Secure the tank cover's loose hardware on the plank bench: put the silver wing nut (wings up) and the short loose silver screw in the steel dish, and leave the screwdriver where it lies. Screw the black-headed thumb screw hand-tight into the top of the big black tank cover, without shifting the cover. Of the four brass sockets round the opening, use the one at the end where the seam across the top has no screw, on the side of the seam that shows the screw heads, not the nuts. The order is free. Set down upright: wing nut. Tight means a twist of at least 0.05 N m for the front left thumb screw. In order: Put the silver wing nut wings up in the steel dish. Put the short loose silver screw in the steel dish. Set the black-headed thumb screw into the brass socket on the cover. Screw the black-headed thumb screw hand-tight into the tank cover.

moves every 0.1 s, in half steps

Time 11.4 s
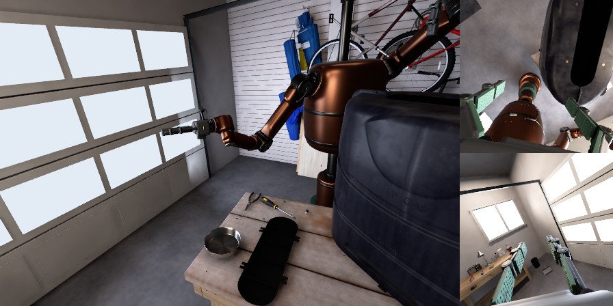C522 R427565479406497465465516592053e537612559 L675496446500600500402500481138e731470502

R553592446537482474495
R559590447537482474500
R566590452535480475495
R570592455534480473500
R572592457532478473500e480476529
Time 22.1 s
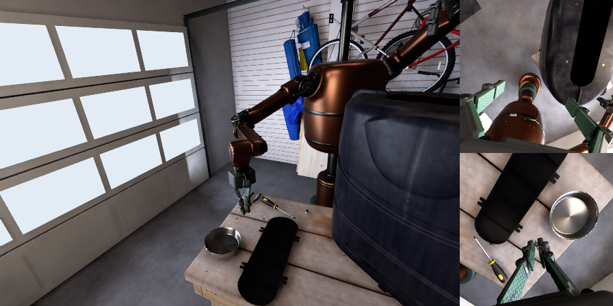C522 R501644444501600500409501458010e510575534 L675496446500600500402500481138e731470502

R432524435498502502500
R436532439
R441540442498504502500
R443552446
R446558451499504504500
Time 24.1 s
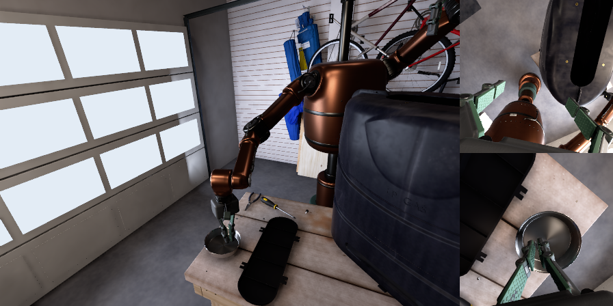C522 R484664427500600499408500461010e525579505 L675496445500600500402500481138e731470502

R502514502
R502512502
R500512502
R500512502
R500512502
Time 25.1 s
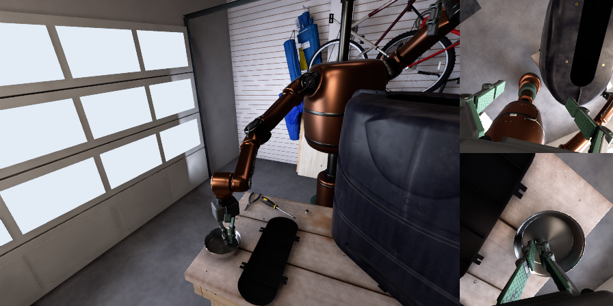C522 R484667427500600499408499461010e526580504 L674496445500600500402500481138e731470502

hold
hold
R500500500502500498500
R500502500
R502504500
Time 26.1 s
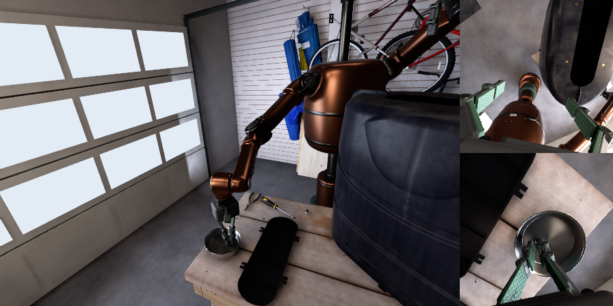C522 R484667427501600500408501461010e527580503 L674496445500600500402500481138e731470502

hold
hold
R500500500
hold
R502502500
hold
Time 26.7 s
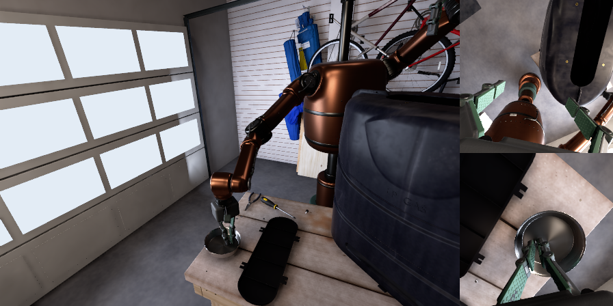C522 R484667427501600500408501461010e527580503 L675496445500600500402500481138e731470502

hold
hold
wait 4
R500500500500500500510
hold
hold
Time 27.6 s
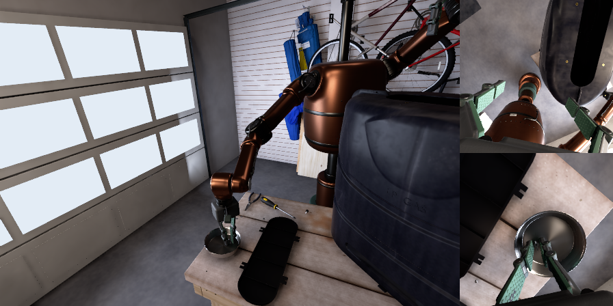C522 R484667427501600500408501461020e527580503 L675496445500600500402500481138e731470502

hold
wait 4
R502496502
R502490502
R500480502
R500470500
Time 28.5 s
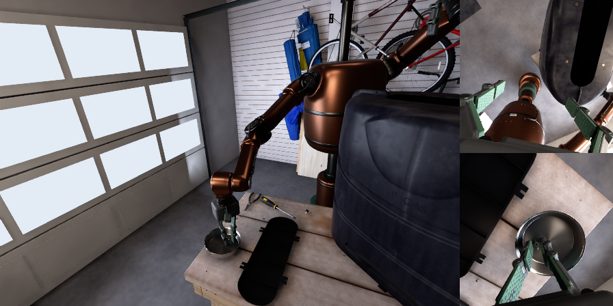C522 R484666427500600500408500461020e526580504 L675496445500600500402500481138e731470502

R500462500
R502456500
R502456500
R500462500
R500472500
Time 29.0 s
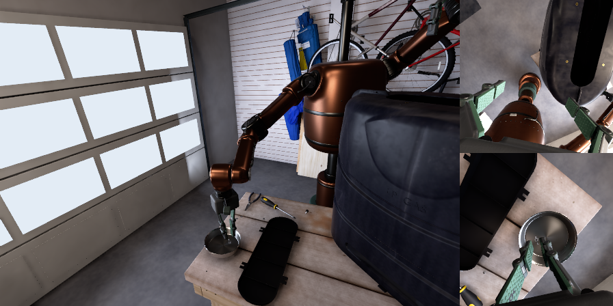C522 R484657427500600500408500461020e523577507 L675496445500600500402500481138e731470502

R500484500
hold
hold
hold
R513490508500502500506
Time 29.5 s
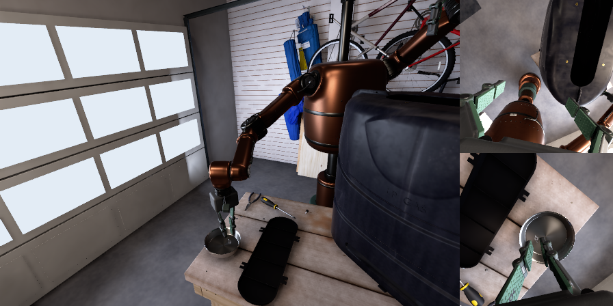C522 R484655427501600500408501461020e522576507 L675496445500600500402500481138e731470502

R527482518
R545474534500504500500
R562470547500504500500
R575472554500504500500
R581478555500504498500
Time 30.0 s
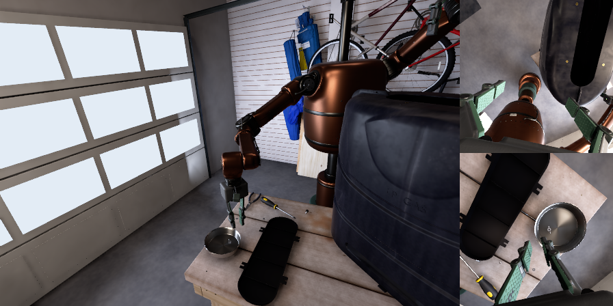C522 R495650435499600500407499464026e516578521 L675496446500600500402500481138e731470502

R583484552502504498500
R583490552502504498500
R583492552502504498500
R583496552
R582498550500504498500
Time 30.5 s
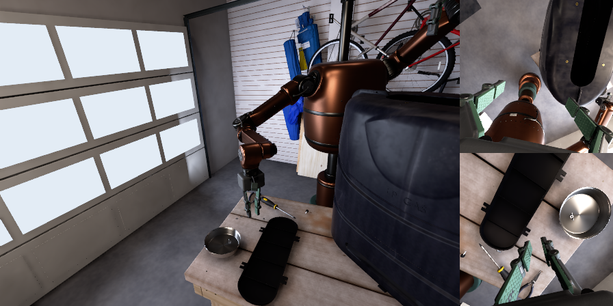C522 R513648446499600499406499466026e513580535 L675496445500600500402500481138e731470502

R583502552502504498500
R583508552502504498500
R581512553502504498500
R580518551502504498500
R580522551500504498500
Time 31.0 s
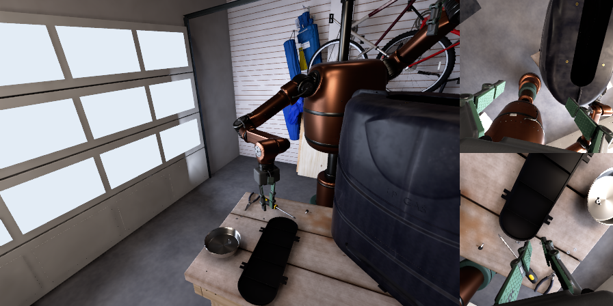C522 R530650457500600500405500469026e513584545 L675496445500600500402500481138e731470502

R578530547500504500500
R576540545500506500500
R560544536
R542542524502504498500
R522528513
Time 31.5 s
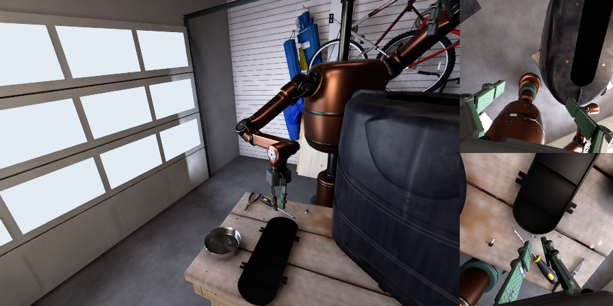C522 R543658465500600500404500473026e516590551 L675496446500600500402500481138e731470502

hold
hold
R500500500
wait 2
R500502500498500500489
R500506502498498500500
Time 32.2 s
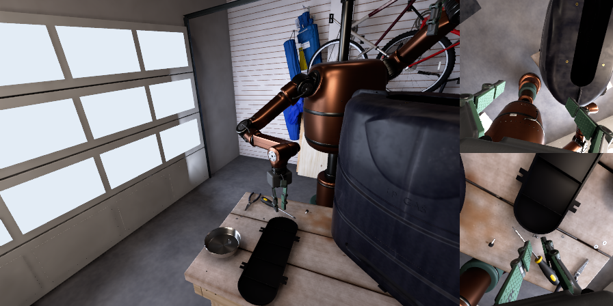C522 R543660466500600500404500473025e517591551 L675496445500600500402500481138e731470502

R501512504500496500500
R501514506500494502500
R499516504500494502500
R499518504500494500500
R499518504500494500500
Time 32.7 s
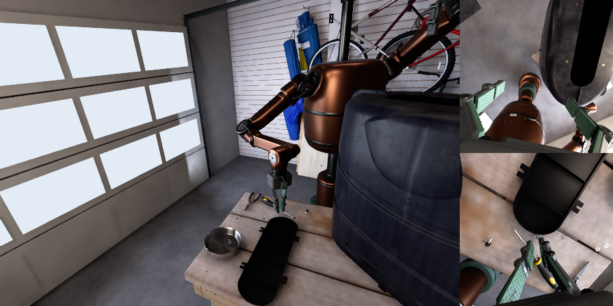C522 R543663466500600500405500469015e517592552 L675496445500600500402500481138e731470502

R499518506
R499514506498496500500
R501510504498496500500
R500506502
hold
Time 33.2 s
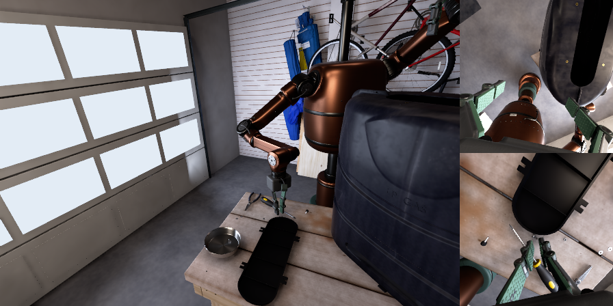C522 R543666467500600499406500466015e517592553 L675496446500600500402500481138e731470502

hold
hold
hold
R502502502502500500500
R502506500504500499500
R504510499
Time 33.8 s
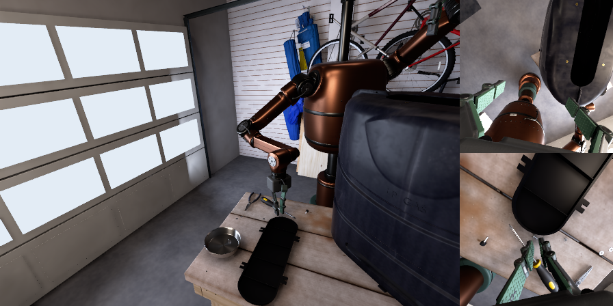C522 R543667467500600500406500466015e518592553 L675496446500600500402500481138e731470502

R504510499
R502510500
R500508500
R500508500
R500508500
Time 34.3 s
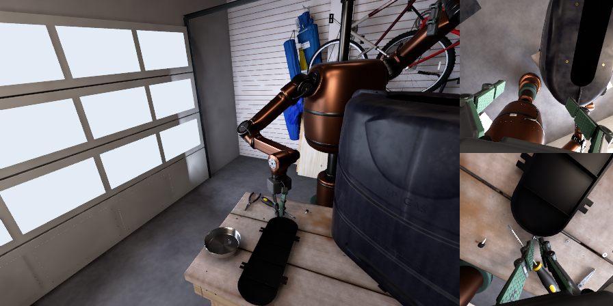C522 R543669467500600501406500466015e518593552 L675496446500600500402500481138e731470502

R502506500
R500504500
R500504500
hold
R500502502
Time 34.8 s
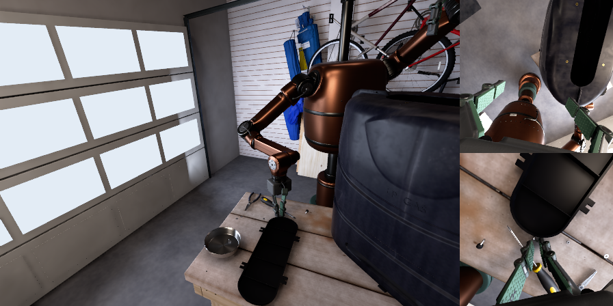C522 R543670467500600501406500466015e519594552 L675496446500600500402500481138e731470502

R500502502
hold
R502502502
hold
R500502500
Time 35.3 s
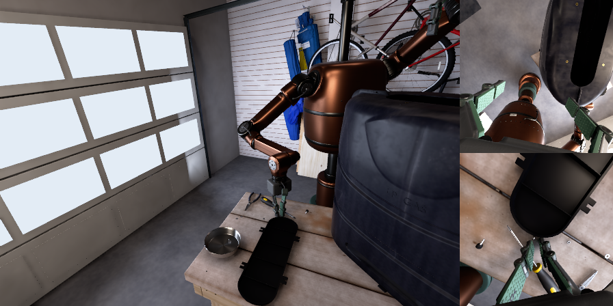C522 R543670467500600501406500466015e519594552 L675496446500600500402500481138e731470502

R500502500
R500502500
R500502500
R500502500
hold
R500504500
R500500500
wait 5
R500500500500500500485
